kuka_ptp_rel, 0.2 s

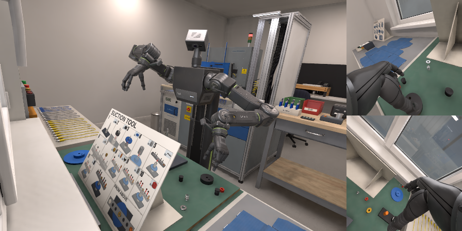R joints 115 11 -97 90 79 -81 80, 539 49 1150, 0 0 -100, 100 0 0, 81, tips 13 -10 103, 18 89 104, 3 89 105, -11 90 102, -24 88 86. L joints -27 63 17 123 26 -71 99, 431 453 906, 34 -18 -92, -44 -90 1, 48, tips 13 2 104, 13 -81 105, 5 -37 62, -8 -34 55, -18 -33 50. Torso joints 735. Base. Camera 1001 812 1273, -67 -70 -27, -74 67 8

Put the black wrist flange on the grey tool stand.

R: PTP_REL {A1 -0.03, A2 -0.03, A3 -0.02, A4 -0.07, A5 -0.01, A6 0.02, A7 -0.03}
L: PTP_REL {A1 -0.33, A2 -1.19, A3 -3.23, A4 1.22, A5 -5.14, A6 -3.77, A7 7.67}
L: GRIP(48.2)
